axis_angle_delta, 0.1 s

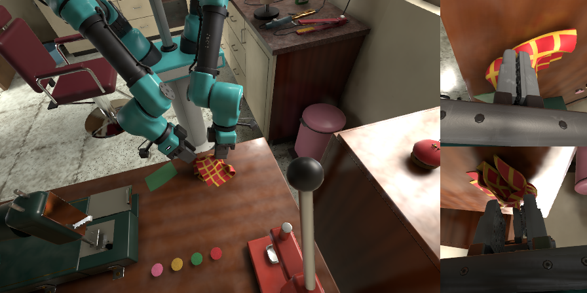R 687 -62 72, 24 49 -84, -97 9 -23, 24. L 701 31 39, 21 -28 -94, 97 -8 24, 2. Camera 1113 -47 599, -62 12 -78, 32 94 -11

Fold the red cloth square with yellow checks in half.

right position: 0.1 -1.5 2.0; rotation: 0.80 0.59 0.12 4.3; gripper: 3.1
left position: 0.3 -0.5 2.5; rotation: 0.31 0.95 0.00 3.0; gripper: 0.0
